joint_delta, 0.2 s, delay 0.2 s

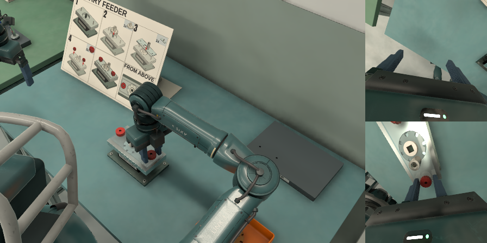R joints 103 26 -83 100 -76 100 -163, 417 -64 86, 0 0 -100, 86 -51 0, 34. L joints -31 133 36 77 126 -95 13, 473 396 179, 0 0 -100, 0 -100 0, 110. Torso joints 256. Base. Camera -117 -350 874, 63 23 -74, 35 -94 0

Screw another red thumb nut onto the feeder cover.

R500500500500500500501483 B500500500
